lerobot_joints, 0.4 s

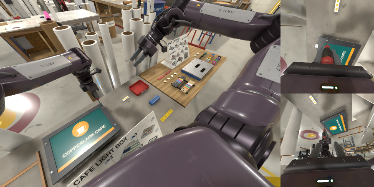R joints -26 116 34 101 -46 53 67, 511 -248 1310, 16 69 -71, -97 23 0, 47. L joints 108 -7 -130 54 -65 38 -101, 602 4 1098, 0 0 -100, -96 -28 0, 29. Torso joints 873. Base. Head -32 50. Camera 122 -44 1579, 54 -34 -77, -53 -85 0
{"right_j1.pos": -25.8, "right_j2.pos": 115.6, "right_j3.pos": 34.4, "right_j4.pos": 100.8, "right_j5.pos": -46.1, "right_j6.pos": 53.2, "right_j7.pos": 67.0, "right_grip.pos": 42, "left_j1.pos": 107.6, "left_j2.pos": -6.6, "left_j3.pos": -129.5, "left_j4.pos": 53.9, "left_j5.pos": -64.5, "left_j6.pos": 37.8, "left_j7.pos": -100.8, "left_grip.pos": 26, "t1.pos": 873.3, "forward.pos": 0.0, "left.pos": 0.0, "turn_left.pos": 0.0, "pan.pos": -31.9, "tilt.pos": 50.4}

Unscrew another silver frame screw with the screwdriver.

{"right_j1.pos": -25.8, "right_j2.pos": 115.7, "right_j3.pos": 34.4, "right_j4.pos": 100.8, "right_j5.pos": -46.1, "right_j6.pos": 53.2, "right_j7.pos": 67.0, "right_grip.pos": 42, "left_j1.pos": 107.4, "left_j2.pos": -6.7, "left_j3.pos": -129.6, "left_j4.pos": 53.6, "left_j5.pos": -64.4, "left_j6.pos": 37.8, "left_j7.pos": -100.7, "left_grip.pos": 0, "t1.pos": 873.3, "forward.pos": -0.2, "left.pos": 0.0, "turn_left.pos": 0.0, "pan.pos": -31.9, "tilt.pos": 50.4}
